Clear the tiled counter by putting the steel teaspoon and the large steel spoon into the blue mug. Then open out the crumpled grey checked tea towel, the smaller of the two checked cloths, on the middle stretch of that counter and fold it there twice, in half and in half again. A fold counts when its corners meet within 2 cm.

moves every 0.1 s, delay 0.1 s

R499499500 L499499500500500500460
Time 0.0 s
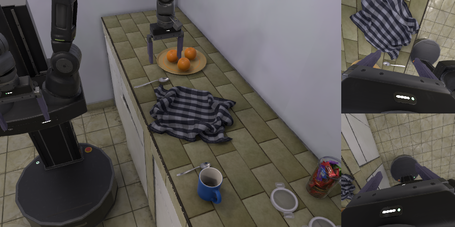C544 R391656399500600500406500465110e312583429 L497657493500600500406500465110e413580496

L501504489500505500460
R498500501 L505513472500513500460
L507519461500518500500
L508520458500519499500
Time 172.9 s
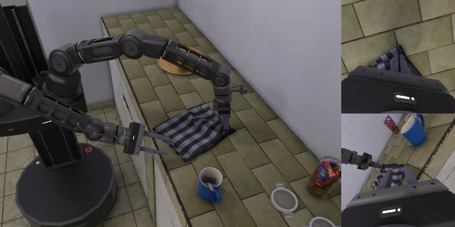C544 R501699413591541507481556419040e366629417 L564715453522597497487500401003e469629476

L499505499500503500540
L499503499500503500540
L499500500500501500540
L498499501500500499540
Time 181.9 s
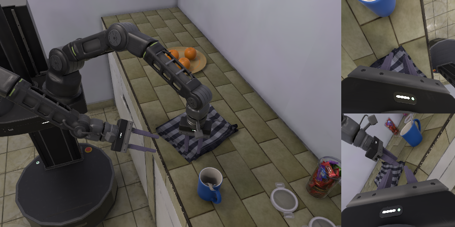C544 R491695412591541507481556419040e360618417 L525711417500600500403500524035e461617467

L494502502500518500500
L494502501500519500500
L495502501500519500500
L495503501500518500500
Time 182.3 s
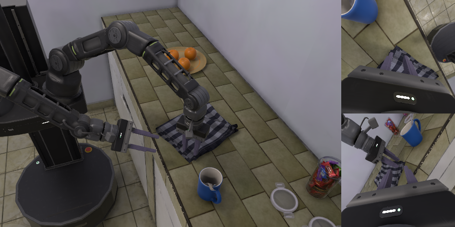C544 R491695412591541507481556419040e360618417 L523712418500600500414500551035e461616469

L493507501500518500500
L492511502500517500500e504503506
L494511501500511500500
L497508501
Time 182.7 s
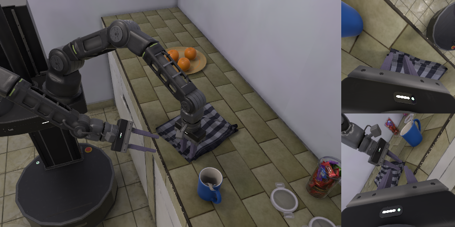C544 R491695412591541507481556419040e360618417 L521716418500600500429500571035e461617471

L498506500
L499505501
L499503501
hold
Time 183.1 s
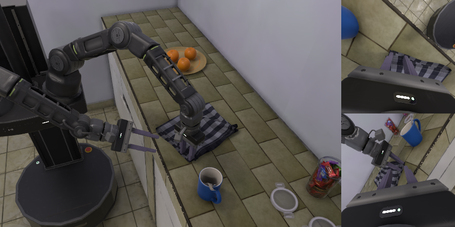C544 R491695412591541507481556419040e360618417 L520719418500600500431500572035e462618471

hold
L499500501499500500490
L499500501499500500490
L499500501500500499490
L499501500500500500490
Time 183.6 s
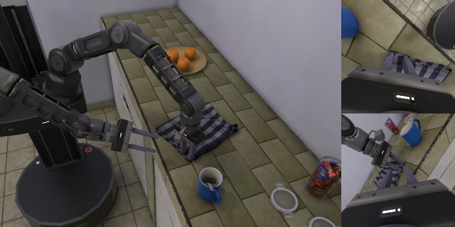C544 R491695412591541507481556419040e360618417 L521719418500600500430500572028e462618471

L498501500500500500490
L498500500500500500490
L498500501500500500490
L498501501500500500492
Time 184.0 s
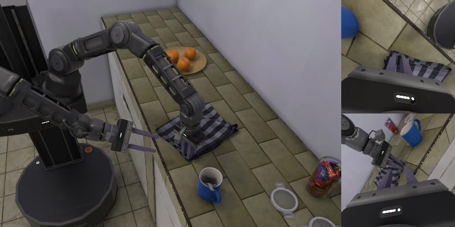C544 R491695412591541507481556419040e360618417 L520719418500600500430500572016e462618471

L498500501500500500492
L498500501500500500492
L499501500
L499500500500500500495
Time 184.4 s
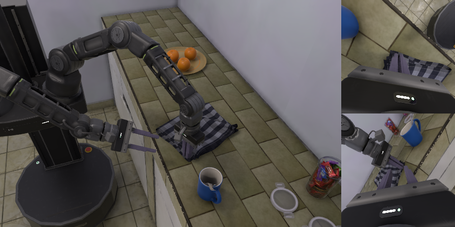C544 R491695412591541507481556419040e360618417 L521719418500600500431500572005e462618471

hold
hold
hold
hold
hold
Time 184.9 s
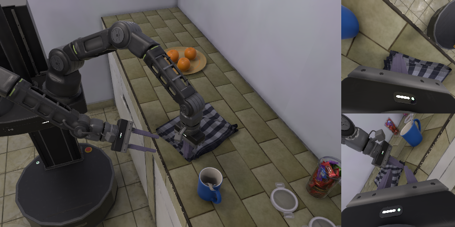C544 R491695412591541507481556419040e360618417 L521719418500600500431500572000e462618471

hold
L498495501
L498491501500500500540
L497492502500500500540
L497496503500500500540
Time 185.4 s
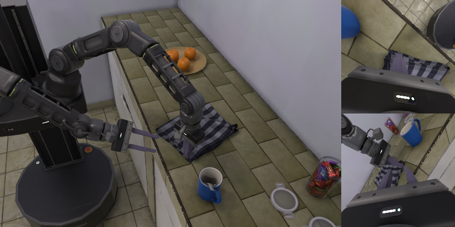C544 R491695412591541507481556419040e360618417 L520717418500600500431500572000e462617471

L498498503500500500540
L499499502500500500540
L499502501500500500532
L499505500
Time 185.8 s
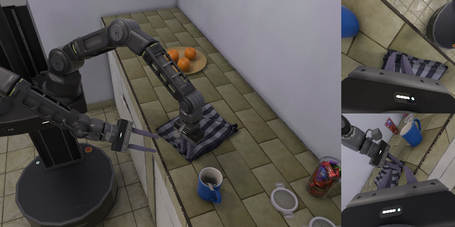C544 R491695412591541507481556419040e360618417 L520717419500600500431500572025e461616472

L499506500
L499505501
L498503501
hold
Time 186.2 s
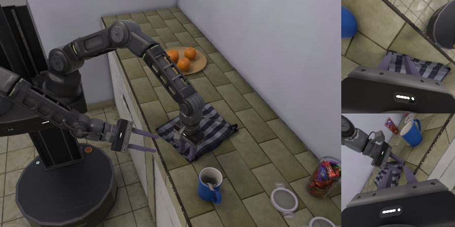C544 R491695412591541507481556419040e360618417 L520719419500600500431500572044e462617471

hold
L498503501
L498503501500500500492
hold
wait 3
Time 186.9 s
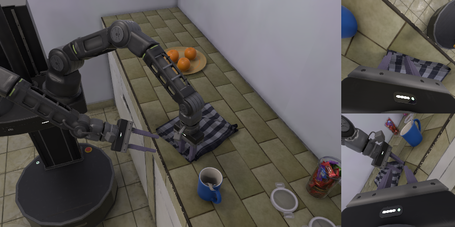C544 R491695412591541507481556419040e360618417 L520719419500600500431500572040e462617471

hold
L498504501500500500491
hold
hold
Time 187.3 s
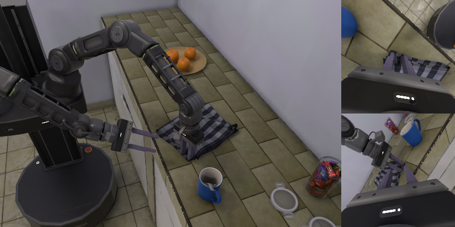C544 R491695412591541507481556419040e360618417 L520719419501600500431500572029e462617471

hold
L498503501500500500490
hold
hold
hold
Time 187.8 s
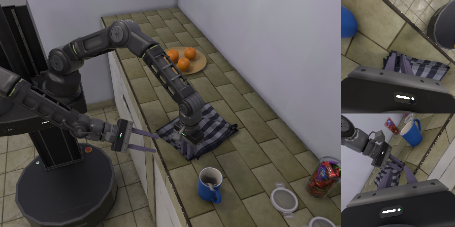C544 R491695412591541507481556419040e360618417 L520719419501600500431501572020e462617471

L498504501500500501492
hold
hold
hold
L498503501500500500493
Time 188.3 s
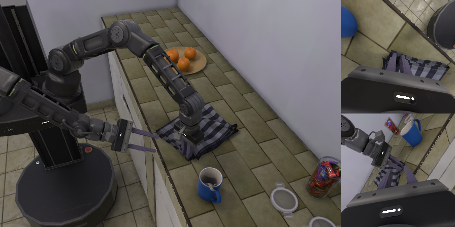C544 R491695412591541507481556419040e360618417 L520719419500600500430500572014e462617471

L498503501500500500493
hold
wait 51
L498499500
L497495500
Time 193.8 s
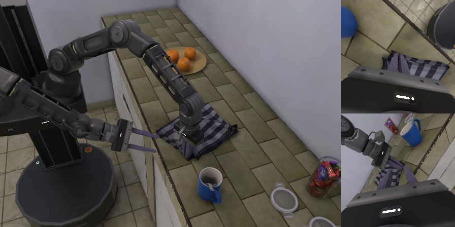C544 R491695412591541507481556419040e360618417 L520719419501600500430500572006e462617471

L497492499
L497489499
L497492500
L498496500
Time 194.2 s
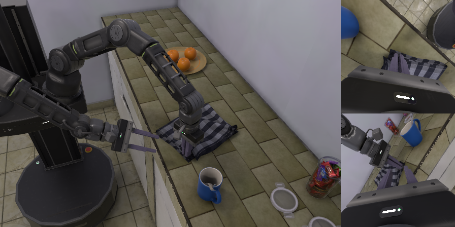C544 R491695412591541507481556419040e360618417 L520717419500600500430500572006e461616471

hold
hold
hold
hold
L493500498500502500500
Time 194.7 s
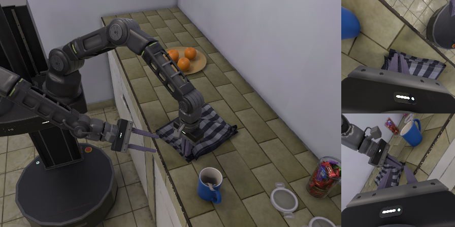C544 R491695412591541507481556419040e360618417 L519716419500600500430500572006e461615472

L487501495500504500500
L485501493500504500500
L487501494500504500500
L491500496
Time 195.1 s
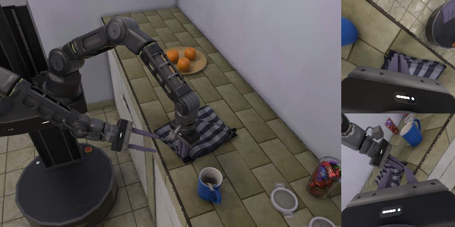C544 R491695412591541507481556419040e360618417 L515717416500600500434500575006e460614471

hold
hold
hold
hold
R503515512494496502460 L498493501496500504500
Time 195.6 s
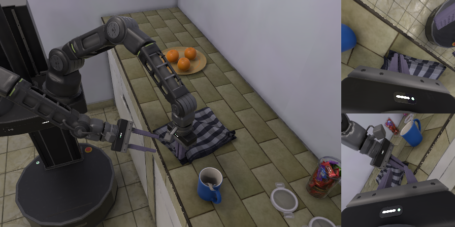C544 R491695412591541507481556419040e360618417 L513717415500600500435500576006e460614471

R507531523488493504500 L498486501492500508500
R511536527486492505500 L499483501491501510500
R513531523487493505500 L498484500492501510500
R514524515492496503500 L498490500495500506500
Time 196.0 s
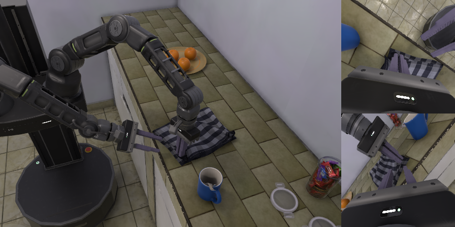C544 R494706420588547509486543411032e366623422 L513712416490599491436500576006e461614475

R517516508497499501500
R518511504 L498498501499500501500
R517509502
R512508502
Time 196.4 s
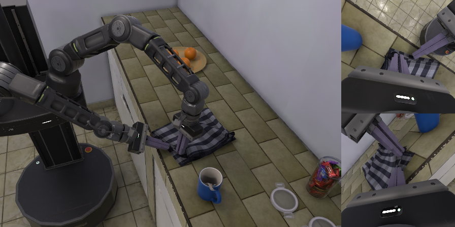C544 R502715424586550508488536408000e372635424 L513710415484598487436500577006e462615476

R506506500
R501503500
L499499500500500500495
R498503501
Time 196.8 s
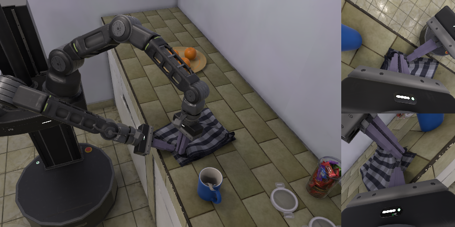C544 R507717424586550508488536408000e373643421 L513710416484598486436500577006e462615477

hold
hold
hold
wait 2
L495499497500503499500
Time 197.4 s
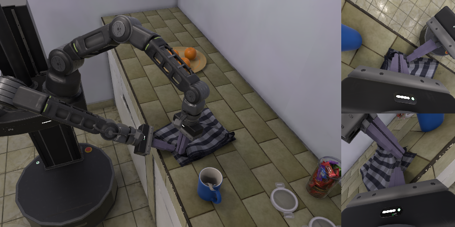C544 R507717424587549508488536408000e373644421 L513710415484598486436500577003e462616476

L491499494500506499500
L490499493499508499500
L490499493499508500500
L491499493499507500500
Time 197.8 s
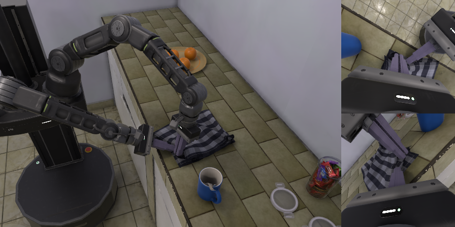C544 R507717424587549508488536408000e373644421 L510710413484598487442501581003e462615476

L492500494499507499500
L494500496
L497499498500501500500
L498499500
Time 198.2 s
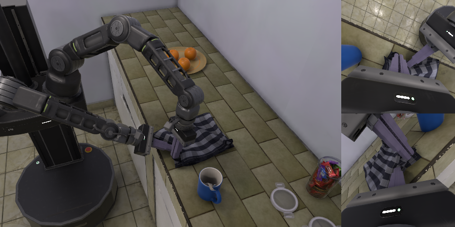C544 R507717424587549508488536408000e373644421 L508711411484598488449502586003e461615475

hold
hold
L499486506500502500500
L499474512499504499500
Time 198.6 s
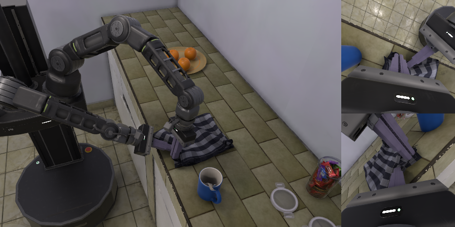C544 R507717424587549508488536408000e373644421 L507710411483598488450502586003e462615475

L499470514499505499500
L498472514499505500500
L498473516
L497474519
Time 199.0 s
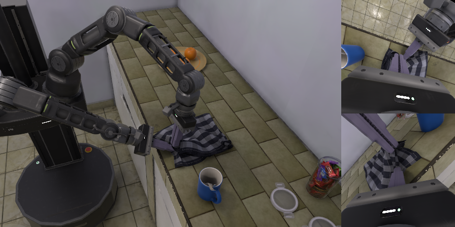C544 R507717424587549508488536408000e373644421 L507698417484598488456504590003e458609479

L496475519
L496478518
L497486511
L499494505
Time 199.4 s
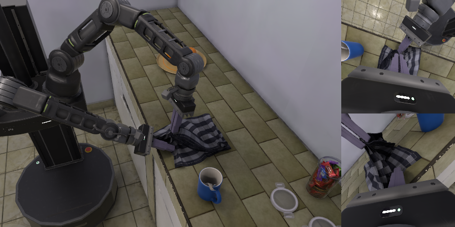C544 R507717424587549508488536408000e373644421 L506688424483598488456504590003e453602484

L499498501
hold
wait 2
L499498501
L497493506
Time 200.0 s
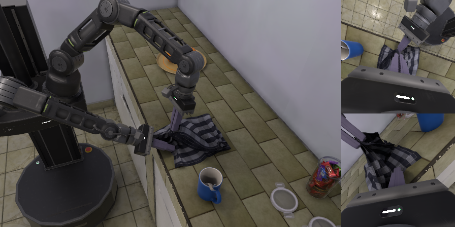C544 R507717424587549508488536408000e373644421 L506688425483598488456503590003e453602484

L495488511
L493486512
R496503502 L493488511
R492504501e502492507 L496492508
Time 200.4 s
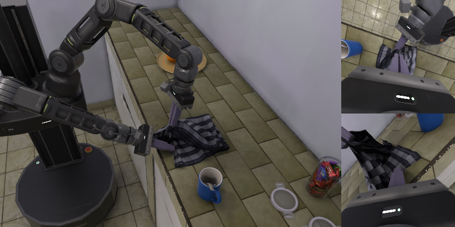C544 R507717424587549508488536408000e373644421 L505684428483598488456504590003e450599487

R488503498e503484513
R486503495e501484511
R487503494
R490503497
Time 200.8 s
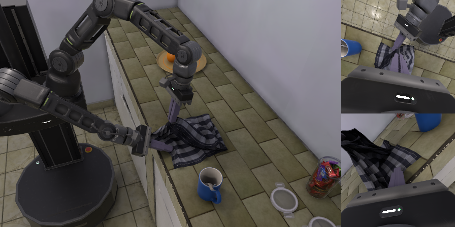C544 R504717423587549508488536408000e373638425 L504682430483598488456503590003e448598487

R494503499
hold
hold
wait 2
R494497500 L500510490501501499500
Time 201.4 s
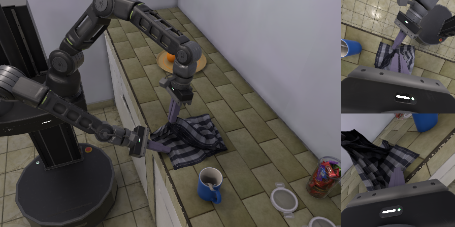C544 R503717422587549508488536408000e373637425 L504682430483598488456503590003e448598487

R491491500 L501521480501502497500
R483485498 L501526477502502497500
R473482495 L500526479501502497500
R468483493 L499526481501502496500
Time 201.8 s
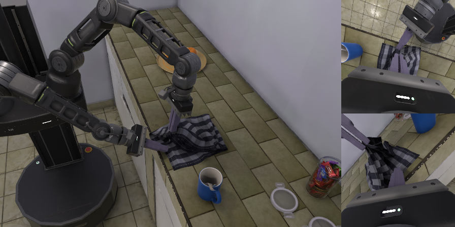C544 R499714421586550508488536408000e371631425 L505690423485598490458502591003e452602483

R468485494 L498526484502502495500
R478490496 L497526486503502494500
R490496499 L497527488503501494500
L497526489503501495500
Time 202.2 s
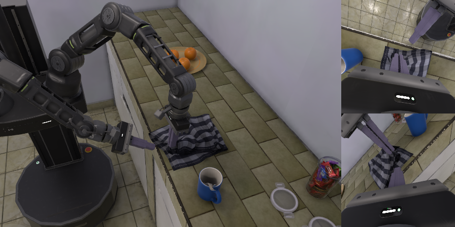C544 R487708419586550508488536408000e365618424 L505702415491599494461502592003e456606478

L497524491503501496500
L496515494501501497500
L498505498
L499499500
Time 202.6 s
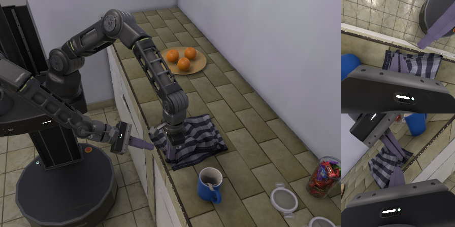C544 R487708418586550508488536408000e365618424 L504712411497600498462501593003e457609473

hold
hold
R496498485 L499495501493500496500
R494498471e493507479 L498491502486500493500
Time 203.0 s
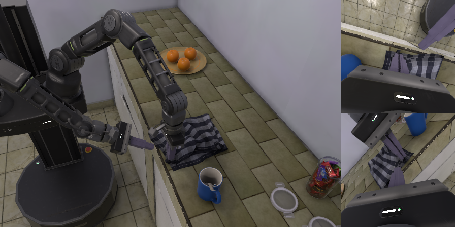C544 R487708418586550508488536408000e365618424 L504712411498600496462503593003e457609473

R493497466e491508477 L497489502483500492500
R494498470 L498490501482500492500
R496499481 L500492499482500492500
R498499493 L500494497482500493500
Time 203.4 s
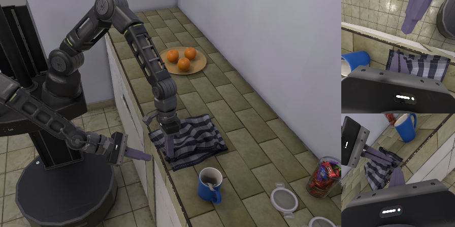C544 R485707404586550508488536408000e361621415 L503709411510595471464531588003e450600484

L500497495482500493500
L500500494482500493500
L501502493482500493500
L501503494483500494500
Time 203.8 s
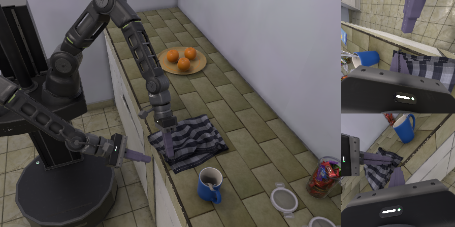C544 R485707403586550508488536408000e360621414 L504708409520583447468556577003e448597493

L501508497489500496500
L500514499
L496515502
L495512506
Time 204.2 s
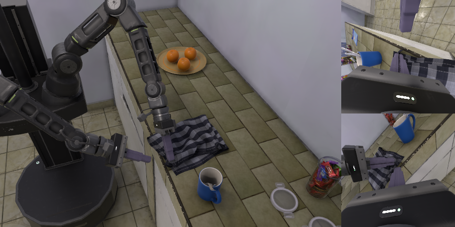C544 R485707403586550508488536408000e360621414 L504713407523574437471567568003e454605503

R498499501 L496506506
L498502503
hold
hold
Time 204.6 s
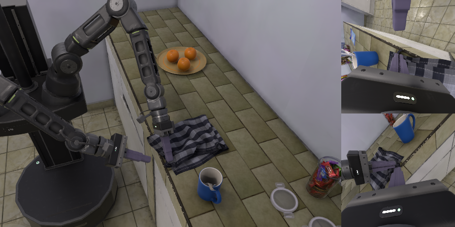C544 R484707403586550508488536408000e360621414 L503716409523574437471567569003e456607505

hold
L498501501506499503500
L498502500512498506500
L499499499515498507500e487481455
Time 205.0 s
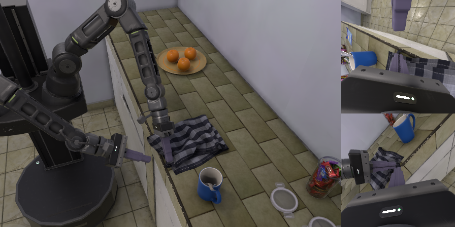C544 R484707403586550508488536408000e360621414 L503717409521579442469562572003e455606502

L500498501515497507500
L500499502515497506500
L500500501515497506500
L499501501515497506500
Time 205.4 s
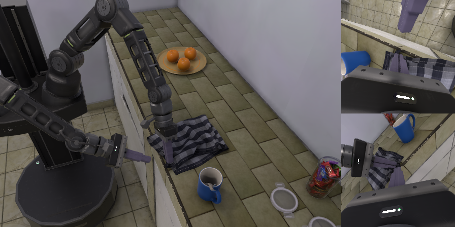C544 R484707403586550508488536408000e360622414 L503717409514591461460541582003e451600485

L499502501515497506500
L499503501515497506500
L499504501515497506500
L499503501515497506500
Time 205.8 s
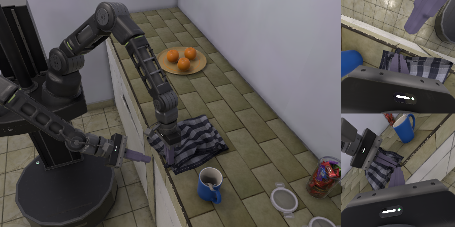C544 R484707403586550508488536408000e360621414 L504718409506598483453518587003e452603475

L498502501514497505500
L498503501509498503500
hold
L498502501
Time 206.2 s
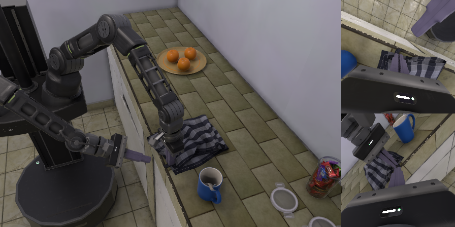C544 R484707403586550508488536408000e360621414 L504719409501600500450500586003e454609465

hold
L498502501500500501500
hold
hold
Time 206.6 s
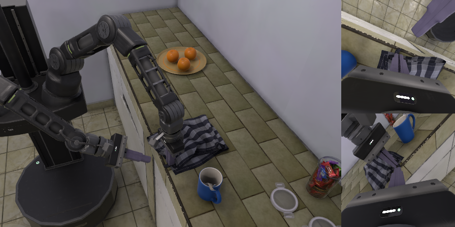C544 R484707403586550508488536408000e360622414 L504719409501600500449500586003e454610465

L500497502500502500500
L502494503500504500500
L503499502
L501506500499501500540
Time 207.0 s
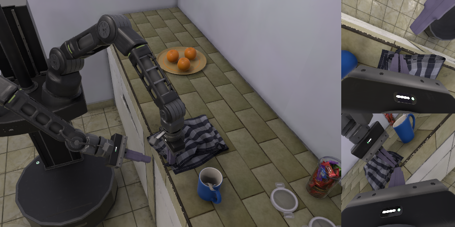C544 R484707403586550508488536408000e360622414 L505718410501600501452500588003e454609465

L501506497499501500540
L502503495500500500540
L503503493500500500540
L503503492500500500540
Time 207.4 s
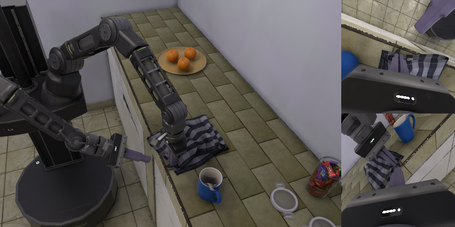C544 R484707403586550508488536408000e360621414 L506719408500600500453500588008e455611464

L502502492500500500537
L501501494
L500501497
hold
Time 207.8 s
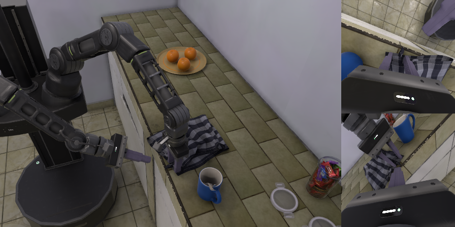C544 R484707403586550508488536408000e360622414 L508719405500600501453499588043e456614462

hold
hold
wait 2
L497492500
L494483500499501500490
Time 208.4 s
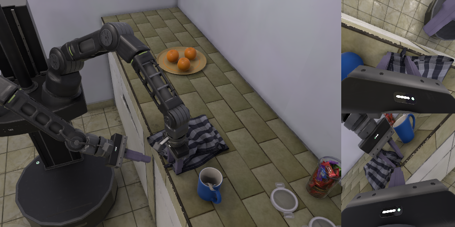C544 R484707403586550508488536408000e360621414 L508719405500600501453499588048e456614461

L488484499499504500490
L483491498500506500480
L481497497500508500500
L481500497500508500500
